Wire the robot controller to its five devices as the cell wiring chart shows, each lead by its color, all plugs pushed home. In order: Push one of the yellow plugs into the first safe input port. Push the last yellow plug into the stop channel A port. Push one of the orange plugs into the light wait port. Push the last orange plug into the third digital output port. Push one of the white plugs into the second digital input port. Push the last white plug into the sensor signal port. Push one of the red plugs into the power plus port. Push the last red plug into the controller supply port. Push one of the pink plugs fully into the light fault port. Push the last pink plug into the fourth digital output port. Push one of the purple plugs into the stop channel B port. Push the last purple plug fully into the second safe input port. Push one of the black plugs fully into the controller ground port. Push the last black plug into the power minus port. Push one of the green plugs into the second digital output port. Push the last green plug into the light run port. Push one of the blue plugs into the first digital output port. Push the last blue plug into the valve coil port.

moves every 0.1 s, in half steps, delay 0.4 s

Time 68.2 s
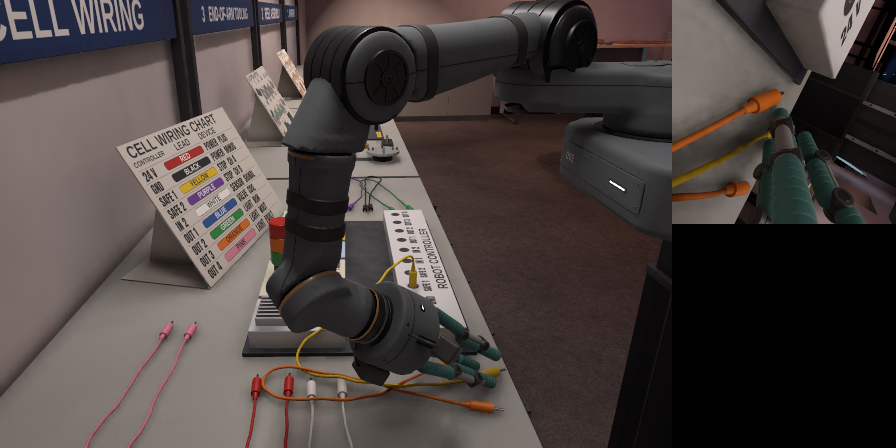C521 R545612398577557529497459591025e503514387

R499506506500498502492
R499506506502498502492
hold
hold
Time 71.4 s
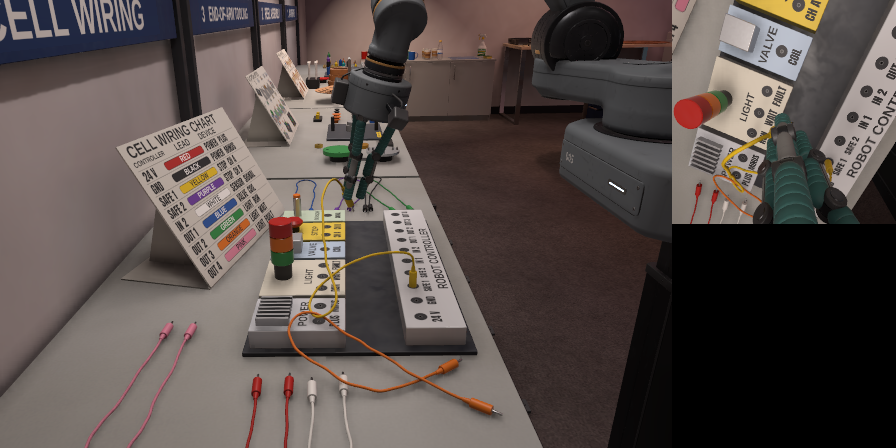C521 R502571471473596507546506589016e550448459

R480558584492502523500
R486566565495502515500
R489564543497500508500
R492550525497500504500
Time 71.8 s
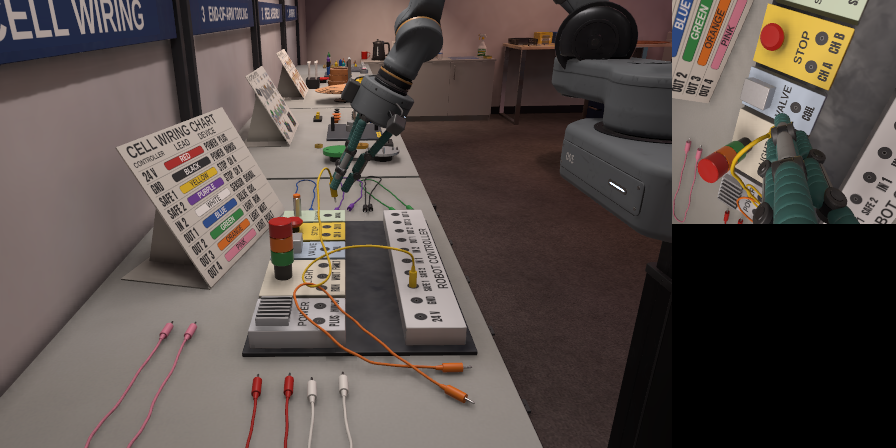C521 R497575492451587504545522586016e553454477

R496536514
R501518506500500500500
R501506504
hold
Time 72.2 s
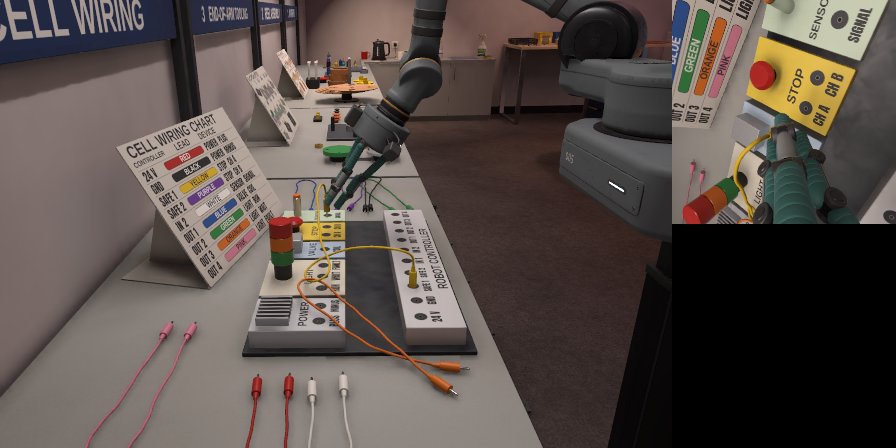C521 R494588504443582500543530585016e549469494

hold
hold
hold
hold
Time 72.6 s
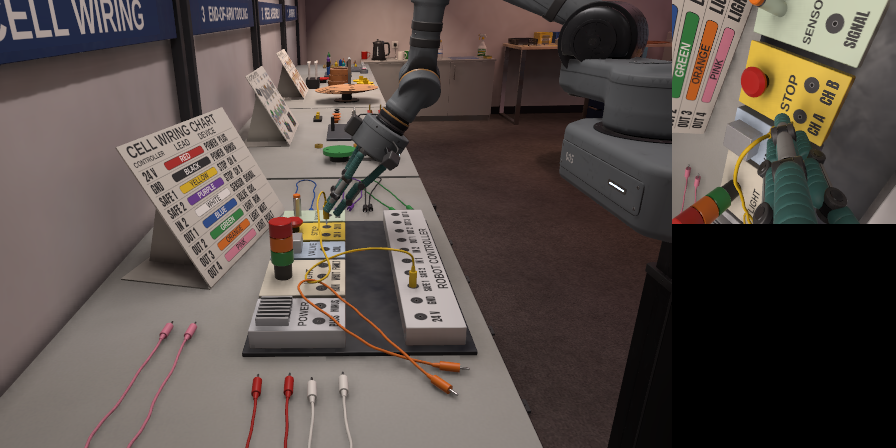C521 R494592506443582500543530585016e548474497

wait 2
R498514500
R498526500
R498524502
R500514502
R502510500
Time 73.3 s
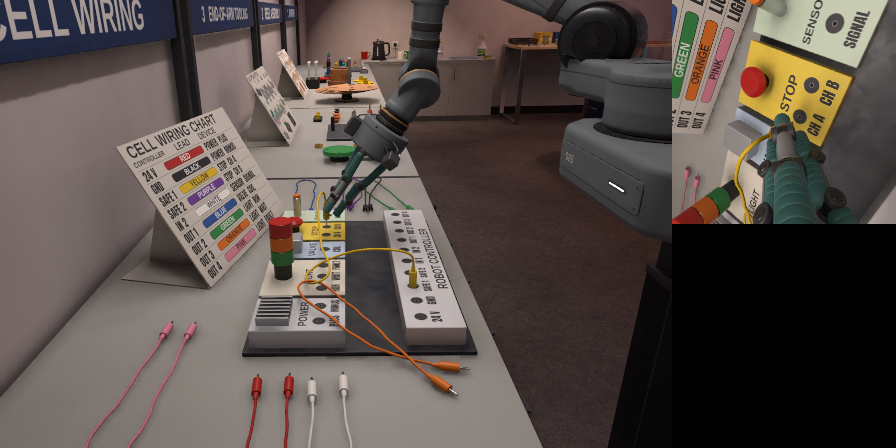C521 R494592506443582500543530585016e548474497

R502510498
R500510500
R500510500
R500508500
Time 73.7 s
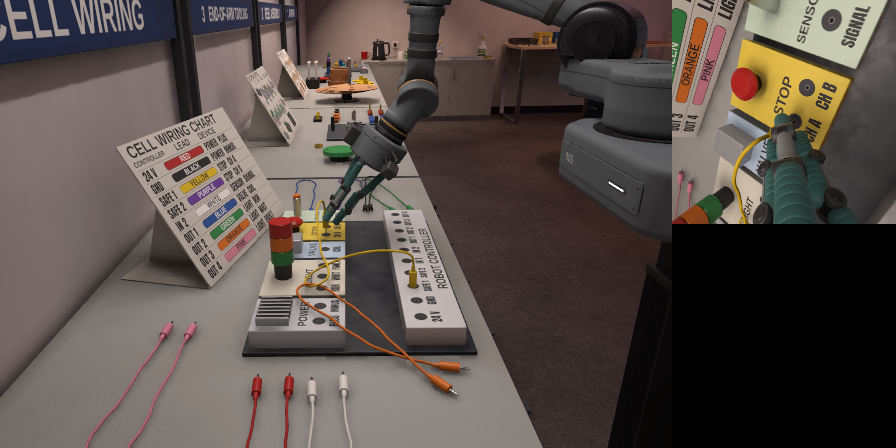C521 R493597506443582500543530585016e546478498

hold
hold
hold
hold
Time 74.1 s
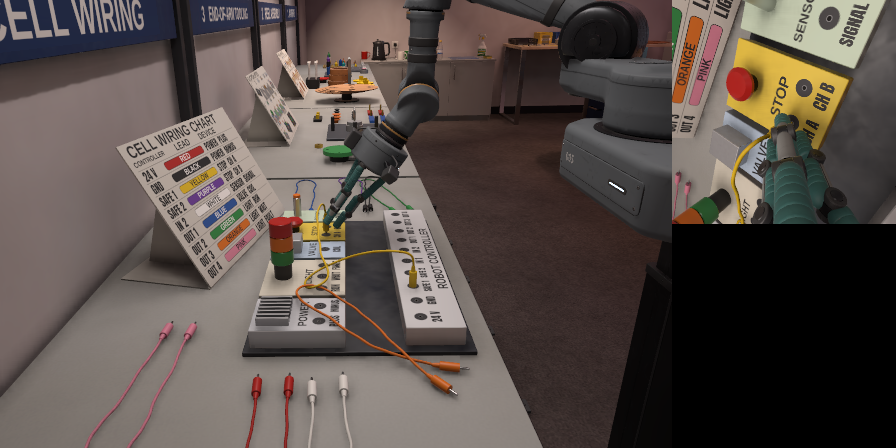C521 R494599506442582500543530585016e546480499

R500510500
R500514500
R502516500
R502516500
R502520500
R502520500
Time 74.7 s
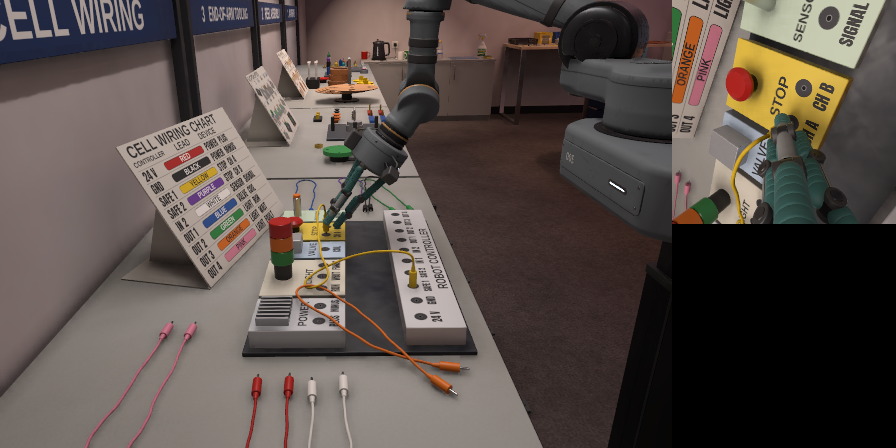C521 R494599506442582500543530585016e545481499

hold
R502512498
hold
hold
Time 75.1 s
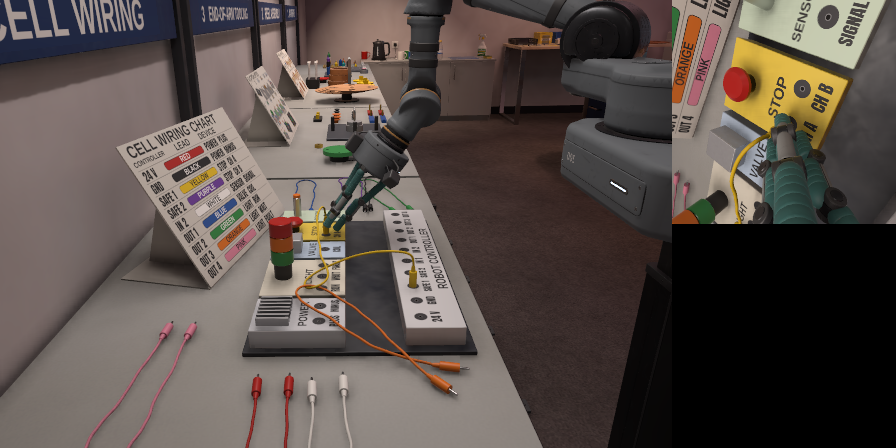C521 R494600506441581500542531585016e545483500

R502504500
R502496500
hold
hold
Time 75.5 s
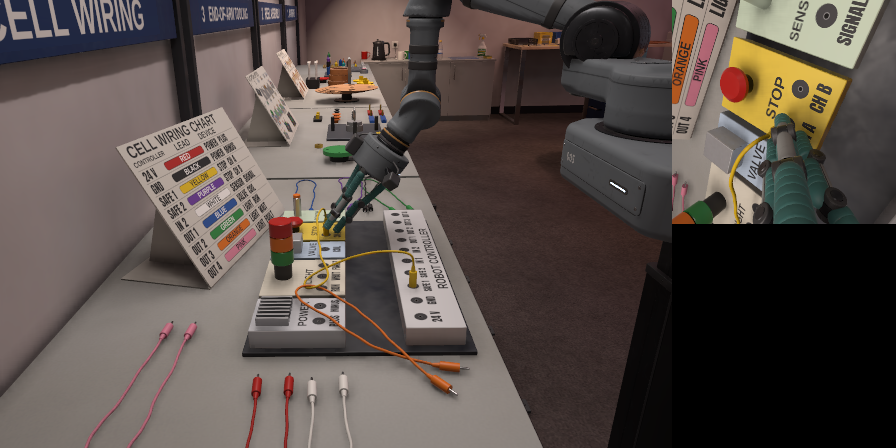C521 R494601506441581500542531585016e545483500

R502496500500500502512
hold
R502496500500500500500
hold
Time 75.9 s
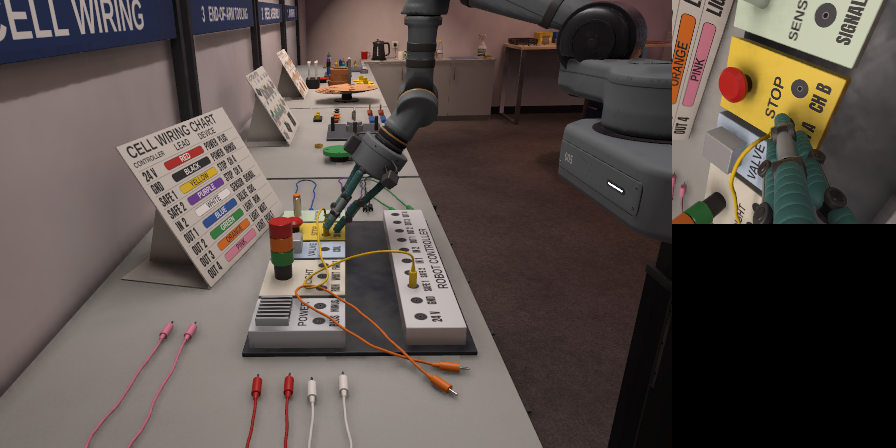C521 R494601506443582500543530585016e545482499

R500500498
R506490499
R514476500
R523462498502500498500
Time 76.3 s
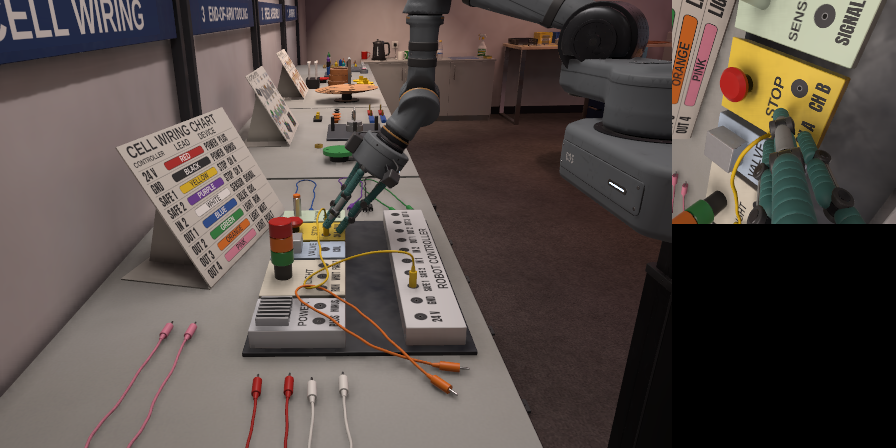C521 R494600506443582500543531585028e545482500

R527448494503502496500
R524430490505504495500
R519422485507506493500
R510448487505504495500
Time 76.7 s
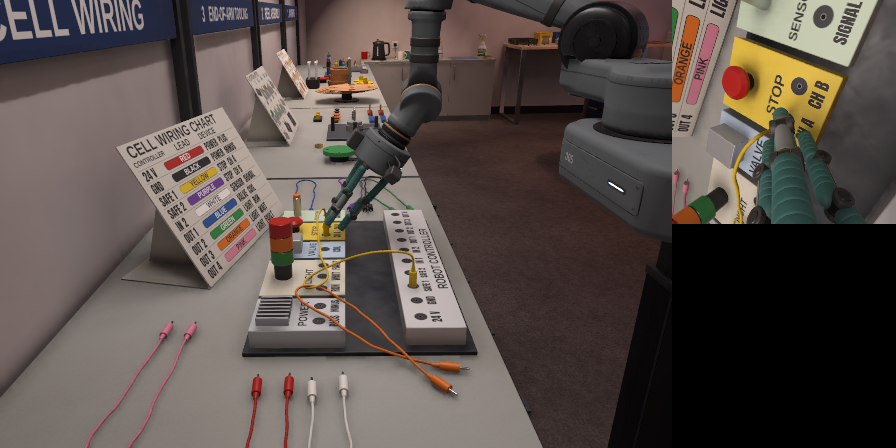C521 R496598506443582500543530585028e547479499

Re517486482
R498502502
R500484488501504496495e510482473
R503454456502510486500e515452434
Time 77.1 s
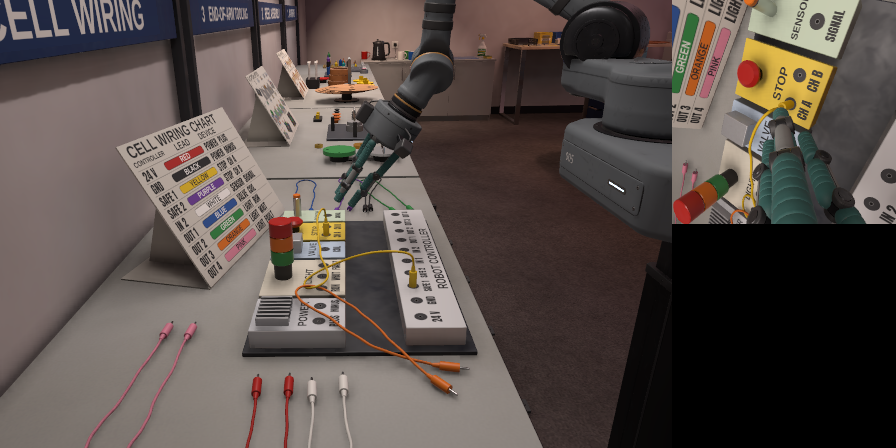C521 R501583504445584505546525585028e553464492

R504446424501512480500
R505460406496514477500
R506480412492514476500
R505494434493512483500
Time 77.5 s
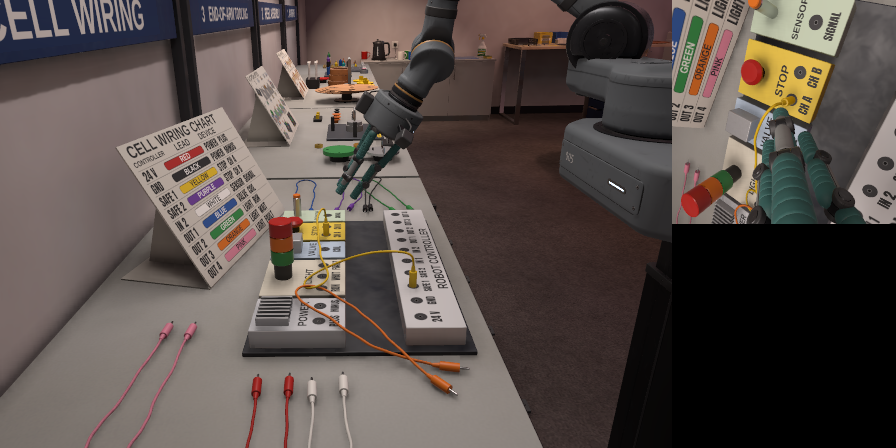C521 R501579501449586507550523584024e557458483

R504500450494510487500
R508500453494510489500
R509500445492510487500
R514500425487514482500
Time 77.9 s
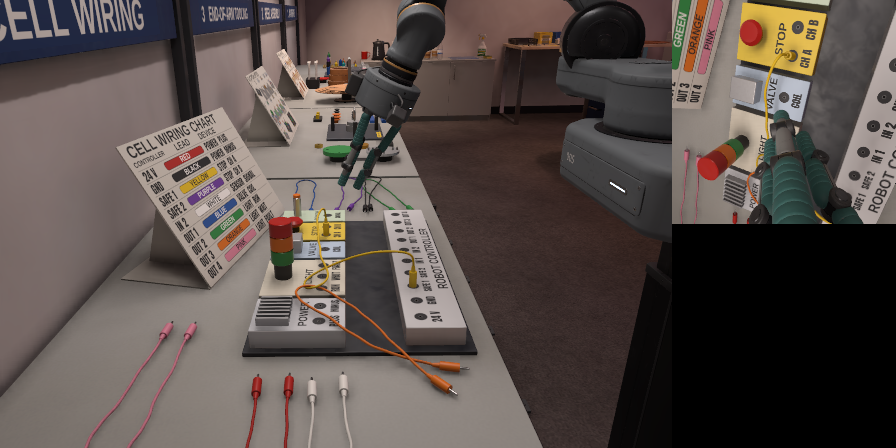C521 R502570483464593509561517578023e556449468

R519500410481518479500
R522498404479520478500
R523498407479520478500
R523498408479520478500
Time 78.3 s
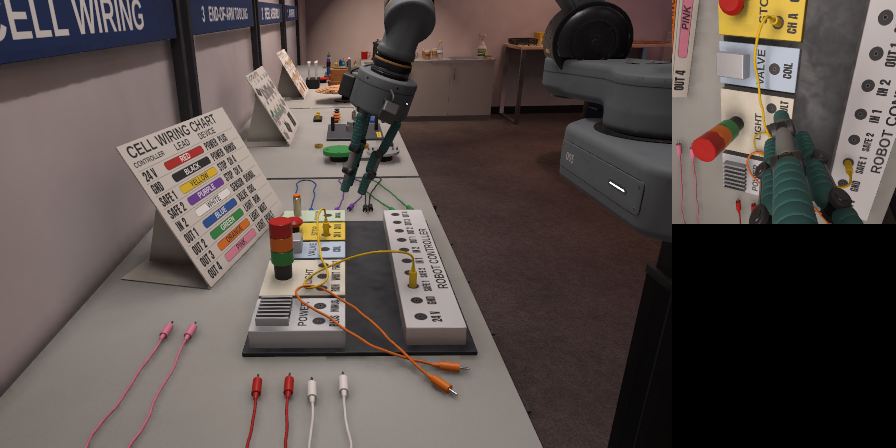C521 R504570473472596507567515572023e553448463

R524498413479520478500
R524500417479520478500e482512483
R519502418477520478500
R521506422478520476500
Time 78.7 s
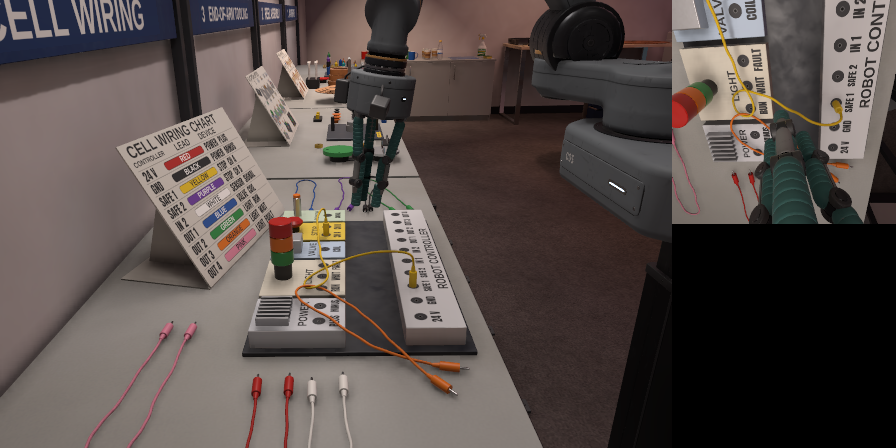C521 R509570451490599494581512558023e549447454

R520512424479518476500
R520522428482518475500
R523536435482518473500
R521552443484518471500
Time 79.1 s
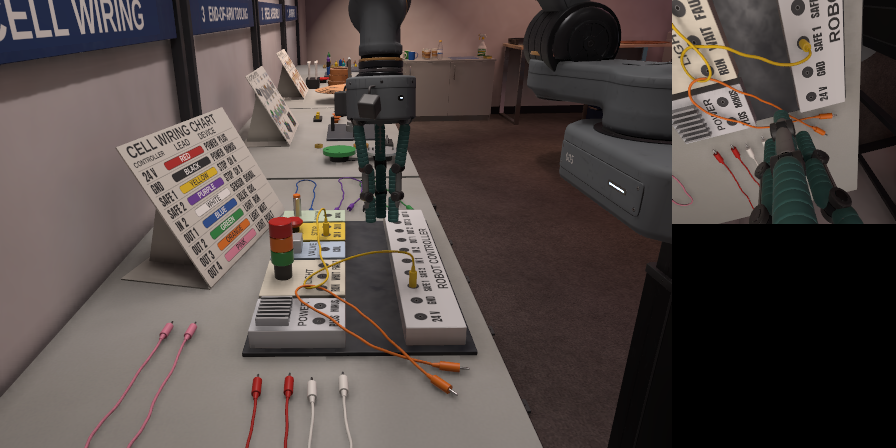C521 R514569434502598482589506545023e546449451

R518564450488518472500
R515580456490516474500
R512588463492516476500
R508582477492514485500
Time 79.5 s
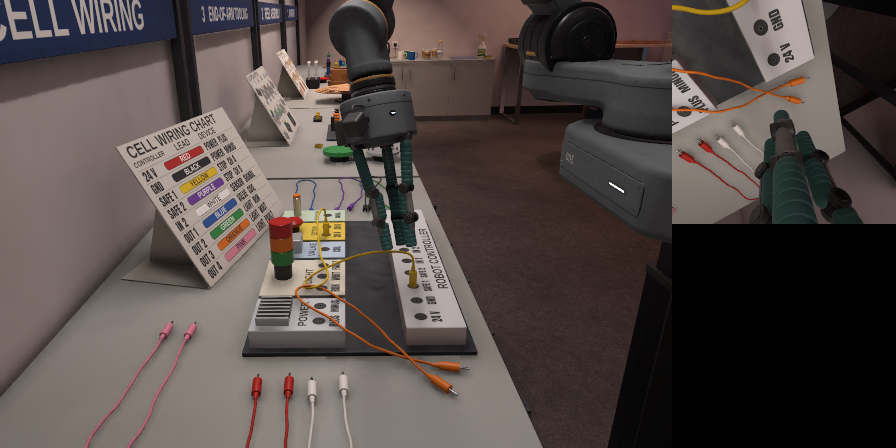C521 R519574418518593467595493532023e535455446

R504568486495510491500
R503550494496504497500
R503534496
R500516500e506516503
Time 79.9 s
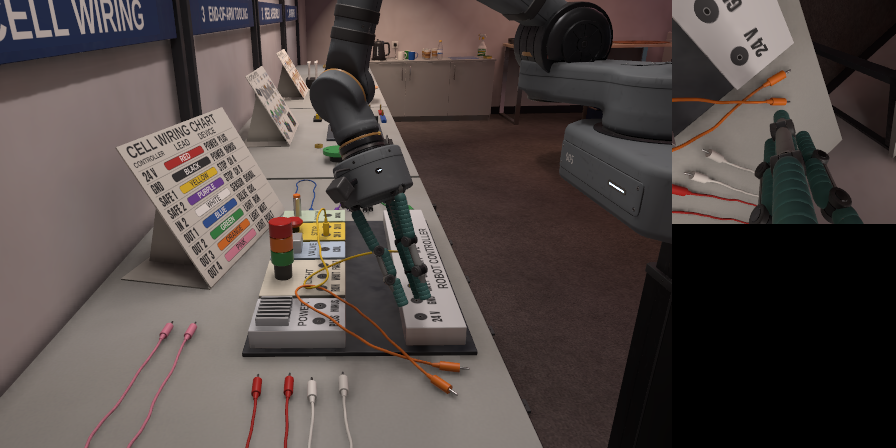C521 R522591408532585458594475521023e518473442

hold
hold
hold
R501504494498498498500
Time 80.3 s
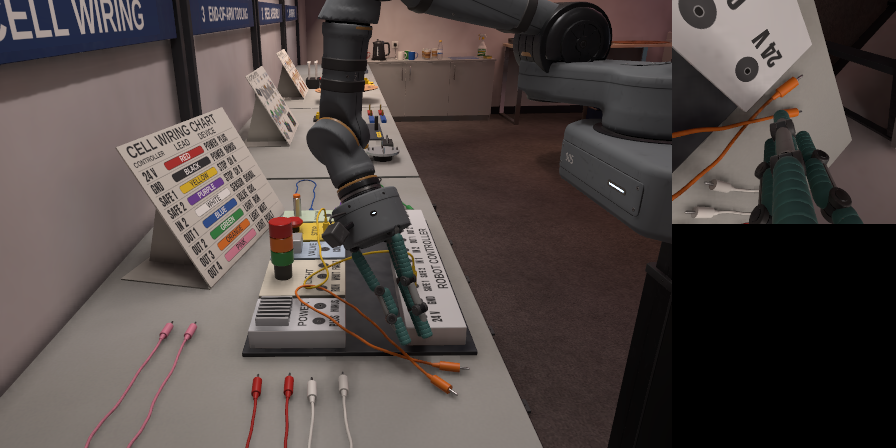C521 R523603405534582454594471519023e512485442

R508510489493498495500
R513516482487498492500
R516520476484496487500
R517524472482496485500
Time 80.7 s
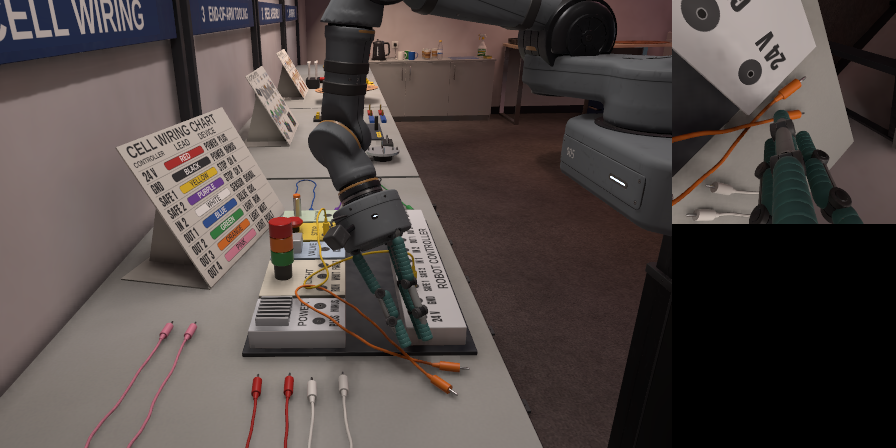C521 R523603405534582454594471519023e512486442

R517526470482496487500
R516522476485496490500
R513516484489498492500
R505514493
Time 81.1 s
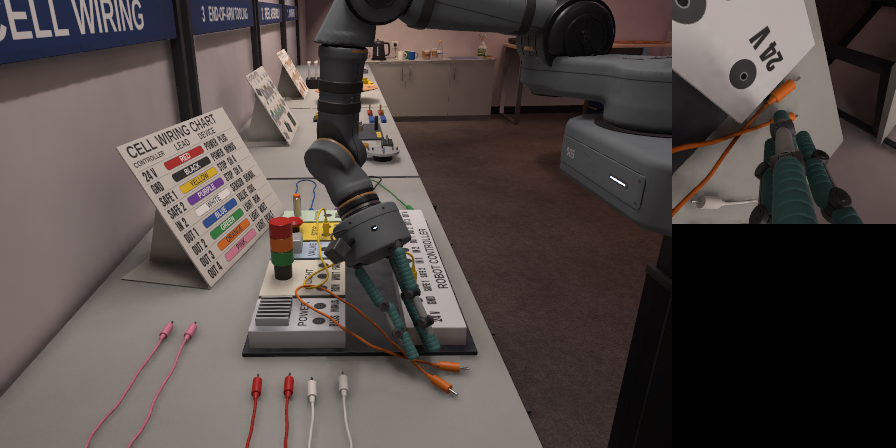C521 R525606402540575448591467523023e509493442

R500514498
R500510500
R500508500
R500508500500500500490
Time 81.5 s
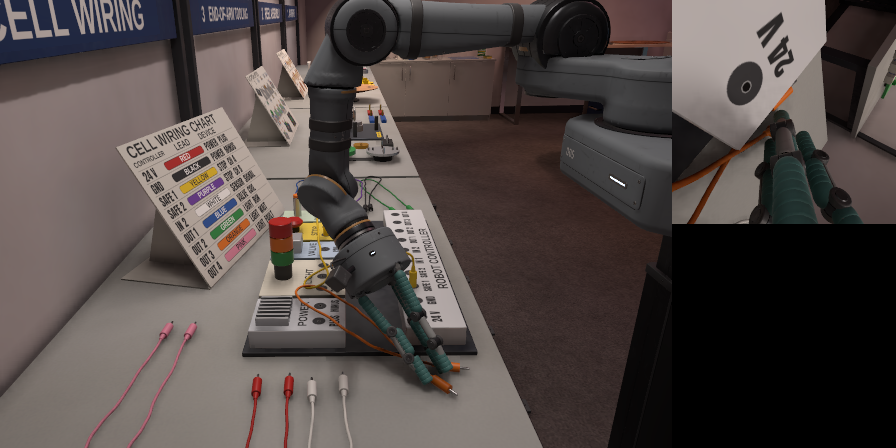C521 R529611396548565441587462530023e506506442

hold
hold
R502508500
hold
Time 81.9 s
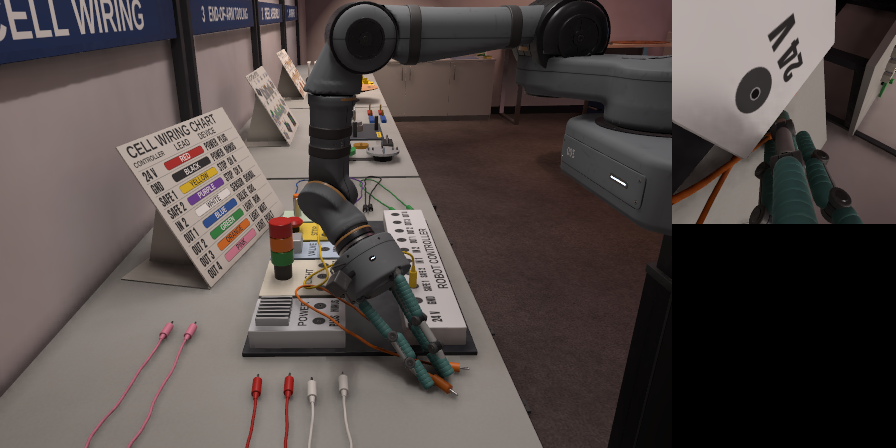C521 R529612396549564441587462530023e505507442

hold
R502506500502500500492
R502506500502500500492
R502506500502500500492
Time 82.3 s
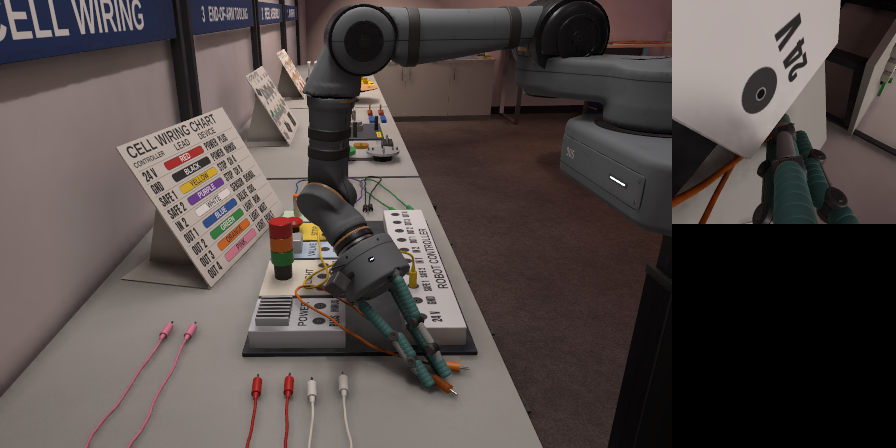C521 R529612396549564440587462531016e505508442

hold
hold
hold
R502494500504500503500
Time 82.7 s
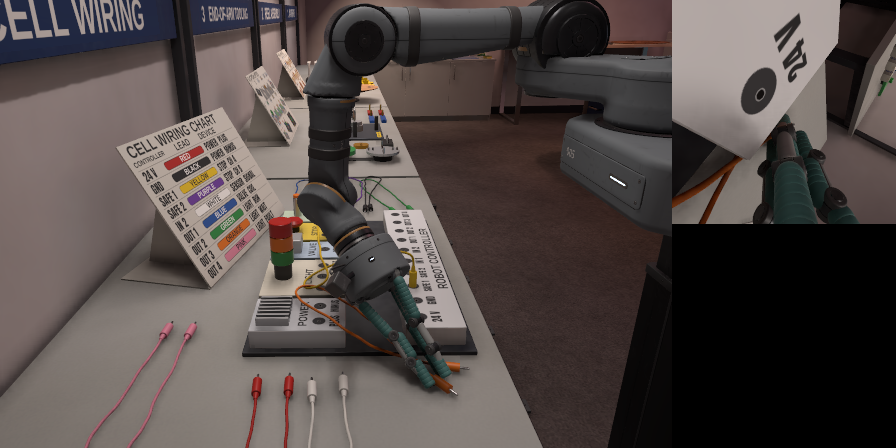C521 R529613396549564440587462530016e505508442

R502480500505500505500
R502456502507500509500
R499436506508498513500
R494420509511496522500
R492410513512494528500
R491412517511492530500
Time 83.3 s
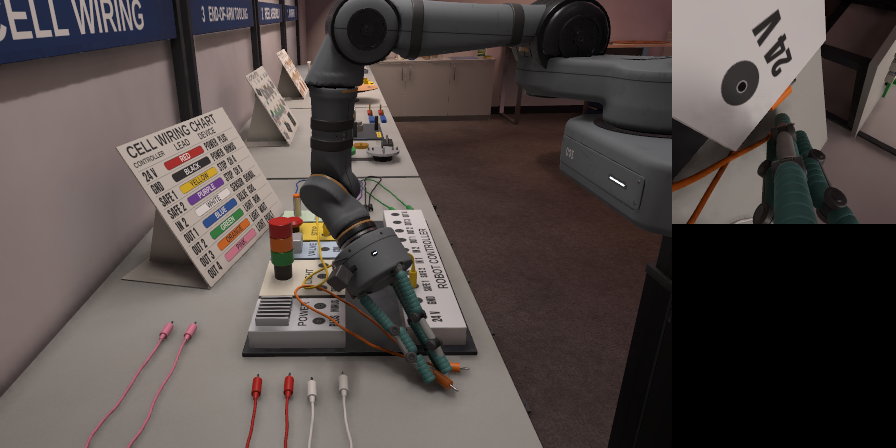C521 R529609396546567442589464529016e506504441

R487420518509492532500
R479430519509494532500e584414509
R474438522509498532500
R469448527509498532500
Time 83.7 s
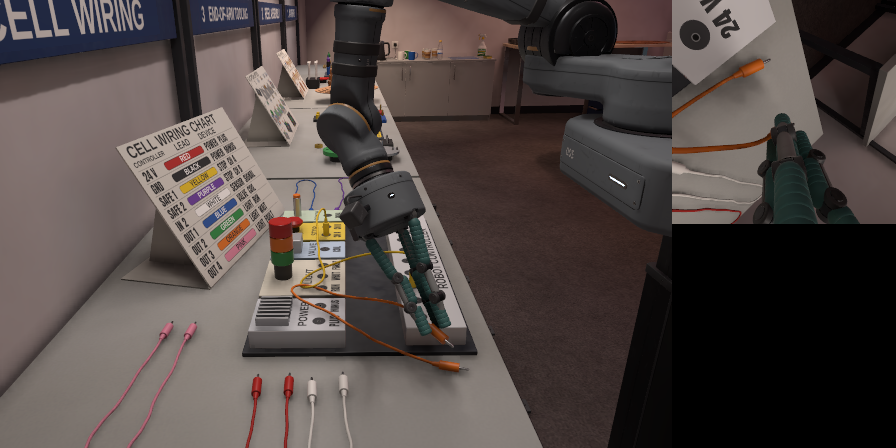C521 R527591399533579449594479529016e516479440

R466456533511498532500
R465470541515500533500
R466482549519500531500
R469490556522500528500
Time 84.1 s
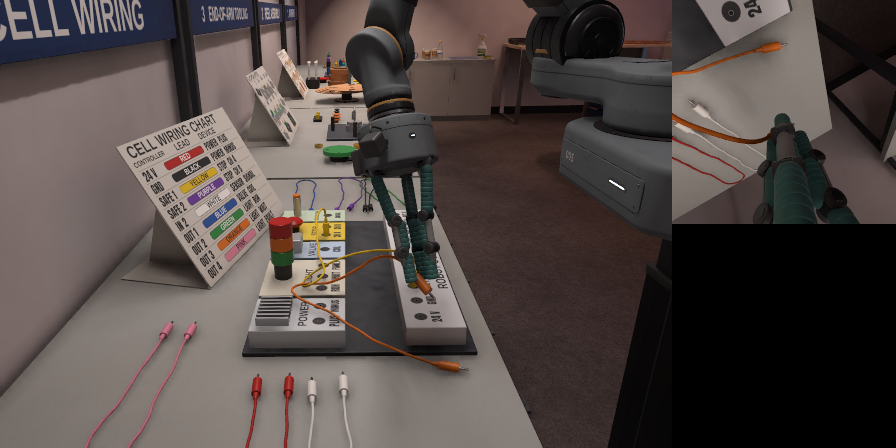C521 R523576404513589456595502531016e535459442

R468498560524500526500
R466502559526500527500
R464502559528500527500
R466502559528500525500
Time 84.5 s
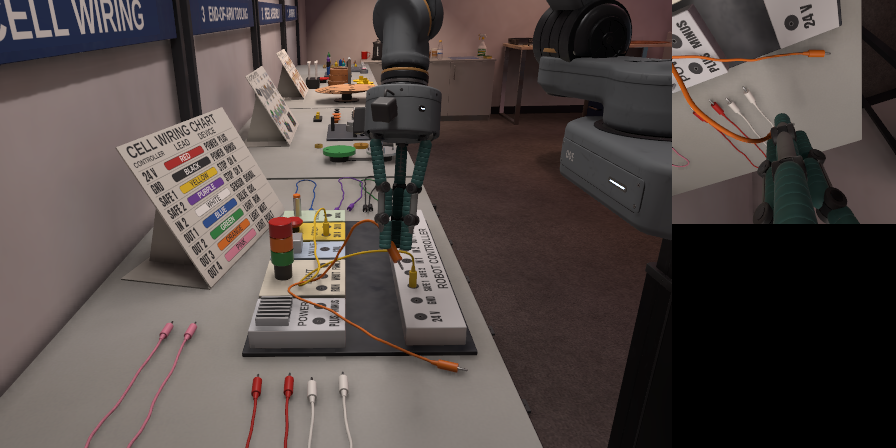C521 R515570413491594467592521533016e549450445

R466504561529500523500
R463504563529500521500
R463504563531500521500
R465512565533500520500
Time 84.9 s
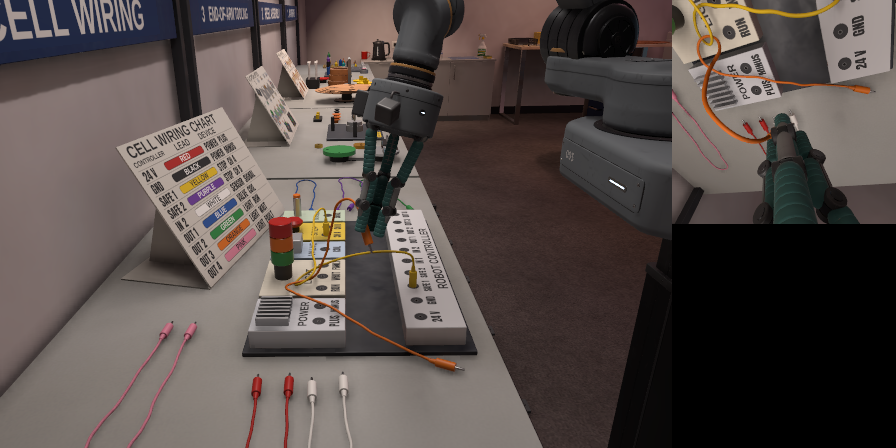C521 R508570427472595486587532538016e555448446

R469522566534500516500
R469544564533502511500
R473564556531502509500
R479572541523502506500e455582475
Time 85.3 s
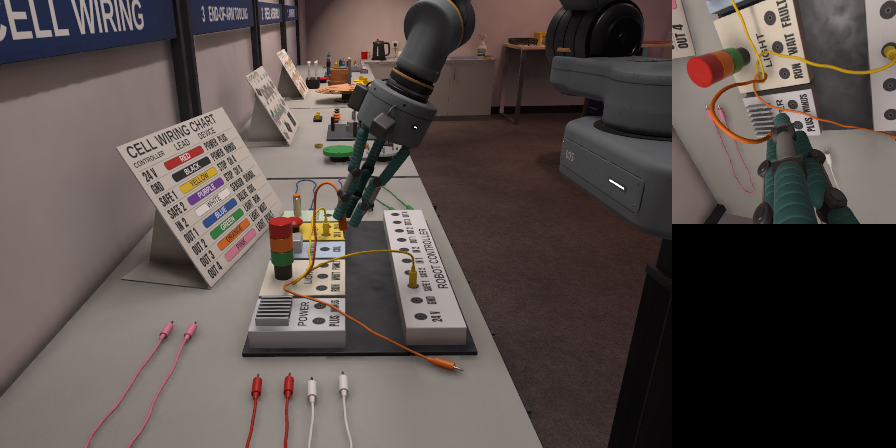C521 R500571441457590506581536546016e555450444

R488568526512502504500
R498552514504500503500
R499536506
R498520502
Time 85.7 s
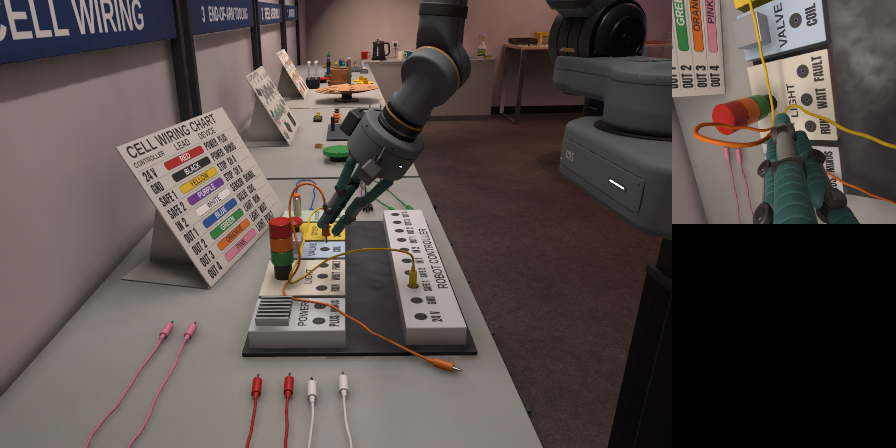C521 R493582454450582527579530553016e544461439

hold
hold
R502500500
hold
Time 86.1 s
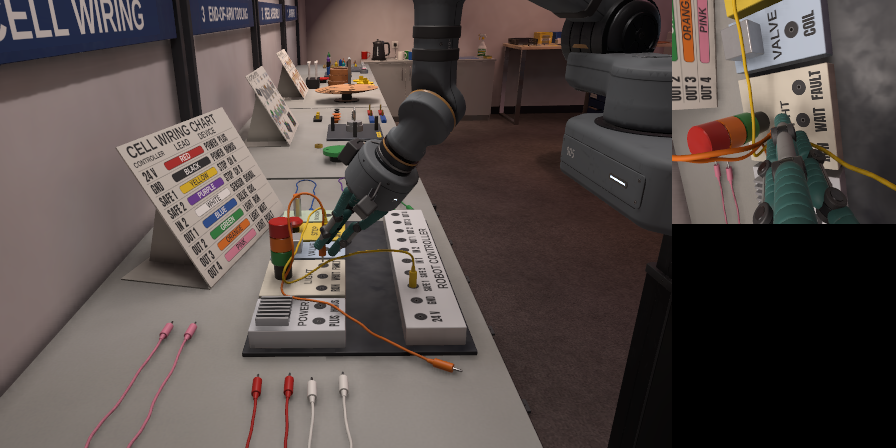C521 R492592457449580530579530554016e540474438

R502506502
R501510504498502500500
R501512504496502499500
R501512504496500499500
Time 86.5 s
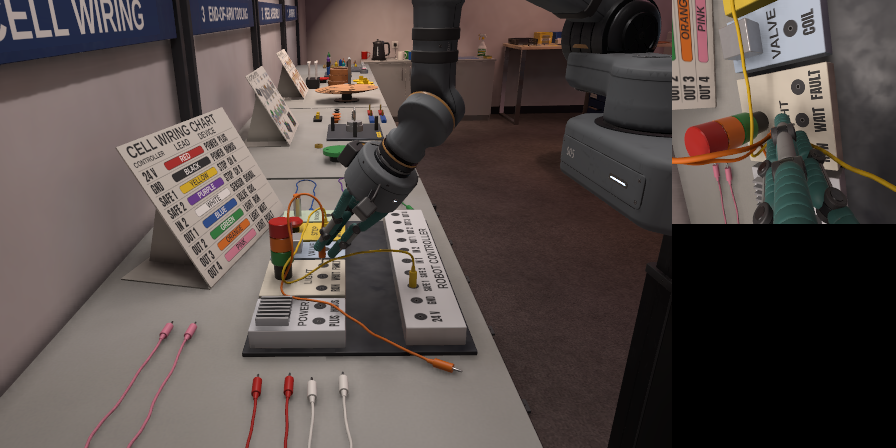C521 R492592457449581530579530554016e539474438

R499514504
R500516500
R500510498
R499504494
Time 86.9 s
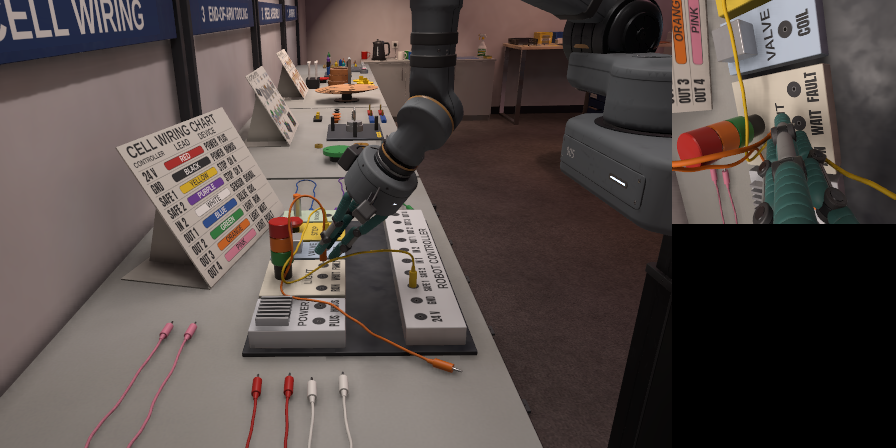C521 R493594458450581529580530553016e539476439

R499502492
R499500494
R501500496
R500502498
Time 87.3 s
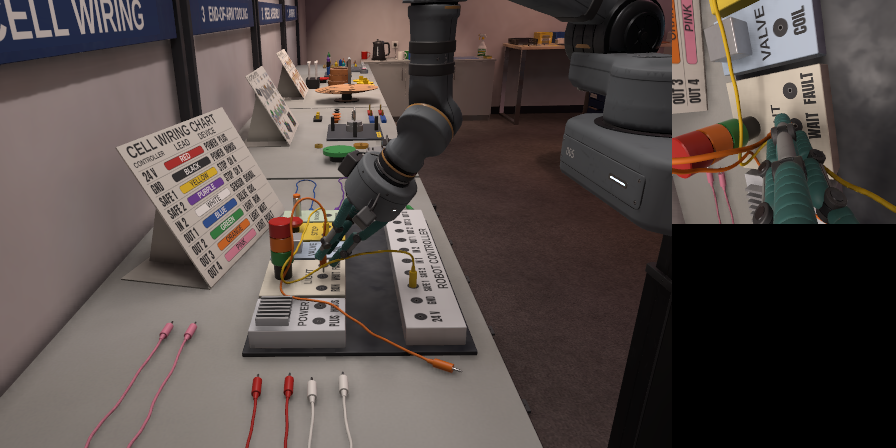C521 R492597458449581529579531553016e538478439

R500506500
R500510500
R500512500
R500512500
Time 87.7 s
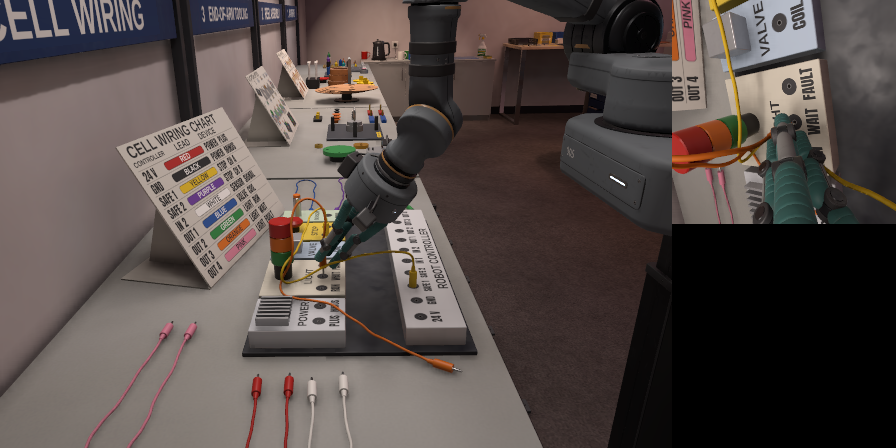C521 R492597457450581529579531553016e538478438

hold
hold
hold
R500510500
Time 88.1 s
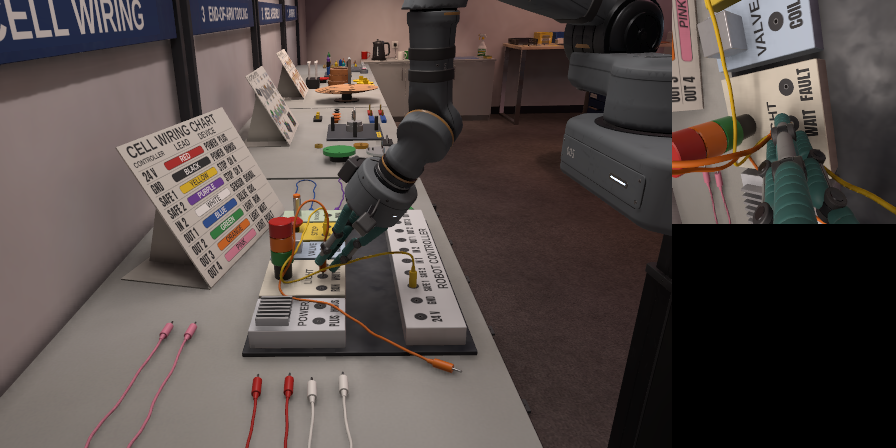C521 R492599457449581529579531553016e537480438

R500514500
R500516500
R500516500498500498500
R500518500
R502520500
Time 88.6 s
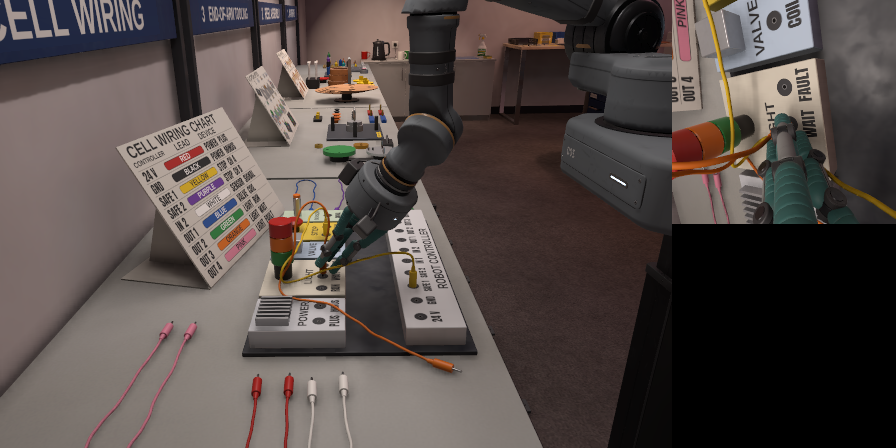C521 R492600457449581529579531553016e537481438

R502518500
hold
hold
hold
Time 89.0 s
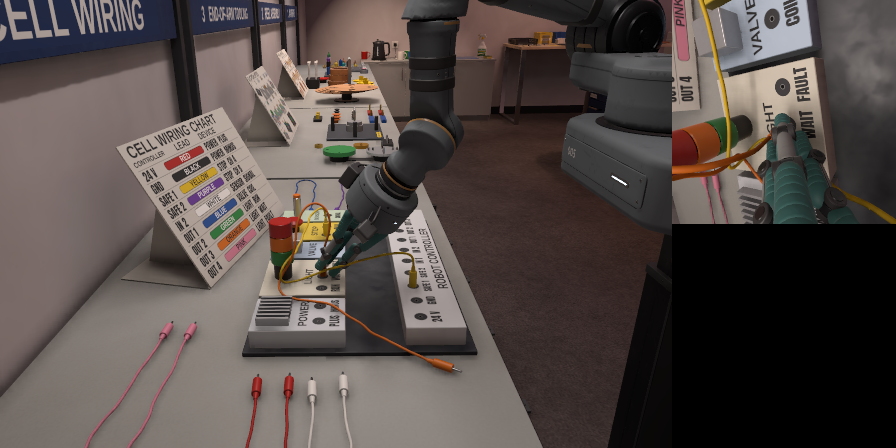C521 R492601457449581529579531553016e537483437

hold
R502504500
R502498500
R502496498
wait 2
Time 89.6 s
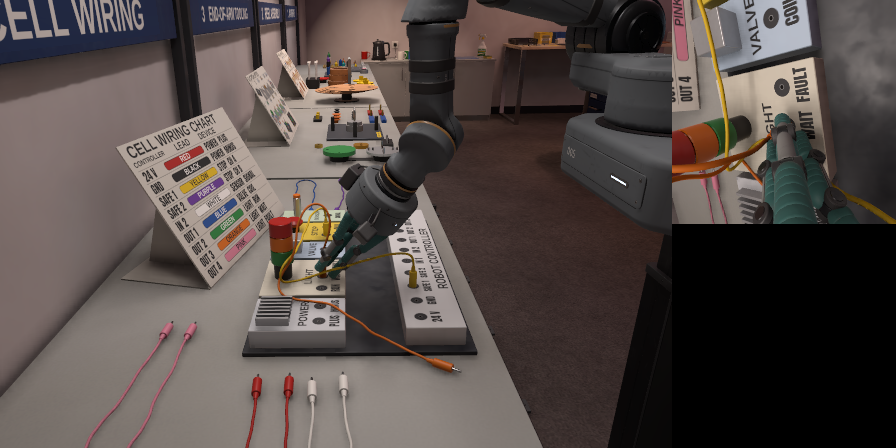C521 R492601457448581529579531553016e536483437

R502496498500500500512
hold
hold
hold
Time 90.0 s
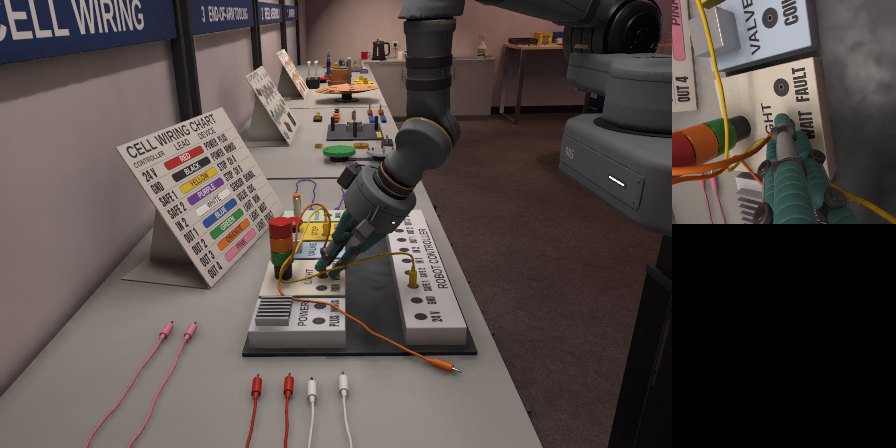C521 R492601457450582529580530552016e536482438

hold
hold
R504494499
R511484496
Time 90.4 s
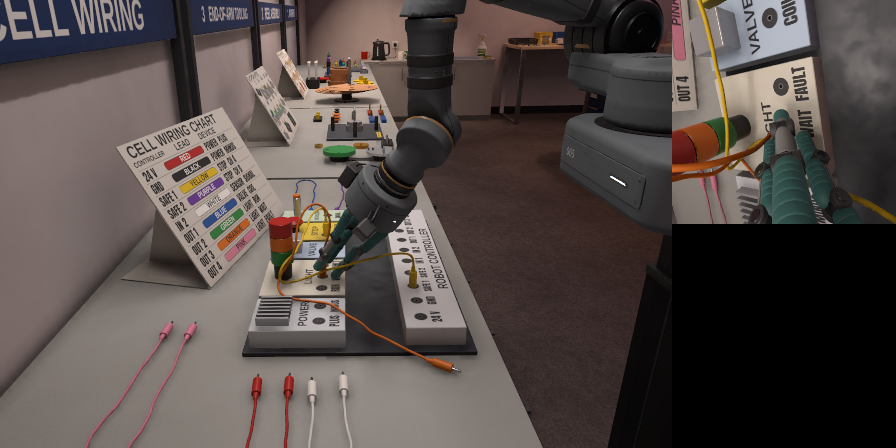C521 R493601456450582528580530552027e536482438

R518470491
R522456487
R523438485496500499500
R519422485492502501500
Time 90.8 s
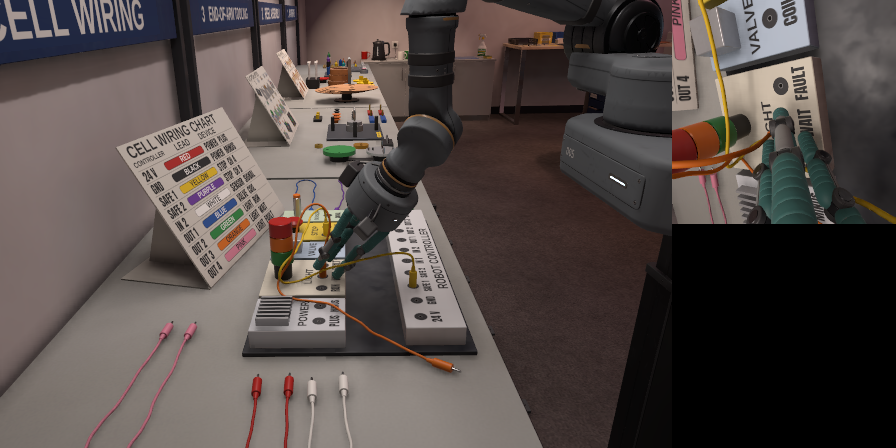C521 R493600456450582528580530552028e537481438

R516412476485506504500
R515414460477508504500
R518434440472508499500
R529464422469506491500
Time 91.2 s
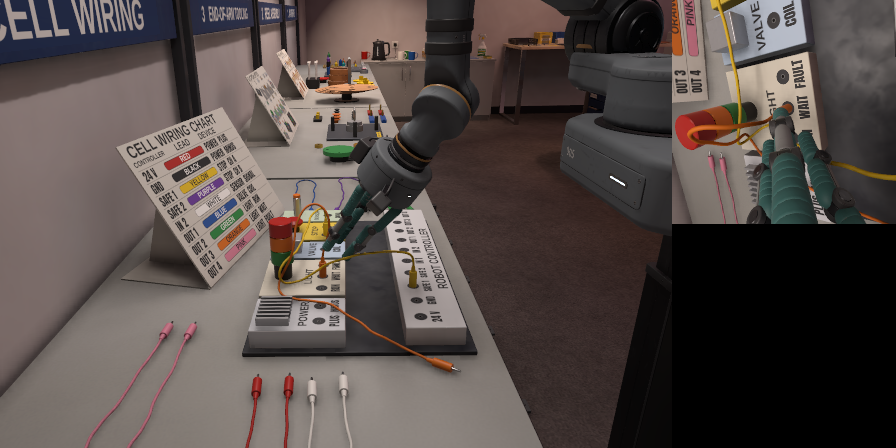C521 R498588453450582527579532552028e543471437

R538486413468504485500
R545494410468502483500
R553498411469500479500
R559502410472500475500
